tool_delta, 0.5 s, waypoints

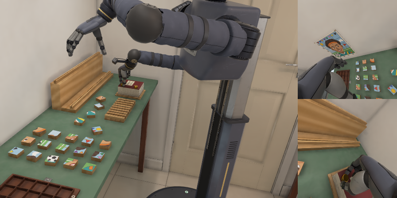R -104 613 1502, 0 100 0, -46 0 89, 10, tips 15 28 125, 16 62 125, 6 45 69, -10 41 62, -21 41 56. L -198 288 979, 0 100 0, 97 0 26, 96, tips 15 12 123, 21 -106 124, 4 -106 125, -13 -107 122, -28 -104 102. Base. Camera 1470, 3 42 91, 100 -8 0

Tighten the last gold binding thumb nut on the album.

R500500499500500499498t485503500i513497500m500500499r500500500l500500499 L499500500 B500500500
